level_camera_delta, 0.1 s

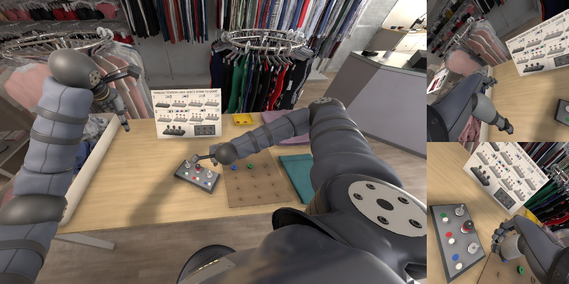R 6 560 382, 0 100 0, -20 0 98, 7, tips 15 36 124, 24 59 125, 6 58 125, -10 41 60, -21 40 54. L -305 307 391, 0 100 0, 47 0 -88, 96, tips 15 12 123, 21 -106 124, 4 -106 125, -13 -107 122, -28 -104 102. Base. Camera 684, 0 74 67, 100 0 0

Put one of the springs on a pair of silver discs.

R487500484499496500493t500502499i499497499m500500499r500500500l500500500 L500500500 B500500500
